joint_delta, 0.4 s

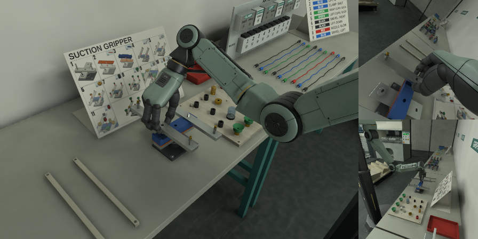R joints 70 33 75 39 -106 -83, 387 -487 117, 1 0 -100, 91 41 1, 25, tips 19 34 148, 31 78 150, 8 78 149, -13 52 67. Torso joints 749. Base. Camera 611 142 669, -32 -71 -62, -93 36 6

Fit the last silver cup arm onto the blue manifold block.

R502502488506500490485t500508498i500496498m500495498r500500500 B500500500
